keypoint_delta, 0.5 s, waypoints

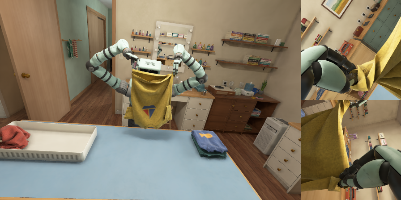R -84 187 879, 5 82 -57, 91 -28 -32, 0, tips 13 34 106, 20 40 105, 6 41 107. L 188 189 897, 2 95 -32, 20 31 93, 0, tips 15 -42 100, 19 -50 106, 4 -41 103. Base. Camera 1514, 5 41 91, 99 -11 0

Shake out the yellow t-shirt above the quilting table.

R496501550500507512498506508t502524490i497489495m498491495 L496503555499501501499501500t503474482i497529484m500507495 B500500500
